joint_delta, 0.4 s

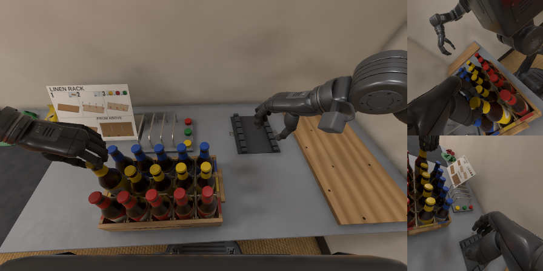R joints 90 71 -75 135 87 -64 23, 347 -177 1101, 3 3 -100, 71 70 4, 43, tips 15 18 125, 21 76 125, 3 76 125, -13 76 121, -27 79 109. L joints 59 98 -53 131 129 -66 -60, 258 281 1076, 6 -5 -100, -5 100 -5, 19, tips 16 -31 124, 22 -65 125, 4 -65 125, -13 -60 122, -28 -62 109. Torso joints 348. Base. Head 0 52. Camera 70 1 1433, 61 0 -79, 0 -100 0

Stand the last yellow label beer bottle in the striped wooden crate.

R500500500500500500500499t500501500i500500500m500500500r500500500l500499500 L481501478503483528482485t501486495i499507498m500507497r500500500l500500500 B500500500 E499500
